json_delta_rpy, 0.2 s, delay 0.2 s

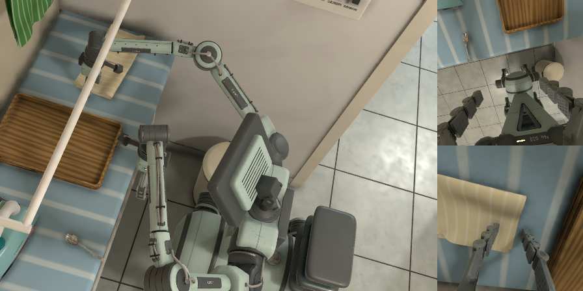R 703 -331 871, 8 -2 -100, 11 99 -1, 51. L 406 31 1082, 0 0 -100, 0 -100 0, 116. Camera 305 618 2393, -4 -49 -87, -96 -23 18

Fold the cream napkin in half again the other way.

{"right": {"position": {"x": -21.7, "y": 8.6, "z": -0.2}, "rotation": {"roll": 0.0, "pitch": 1.5, "yaw": 5.9}}}
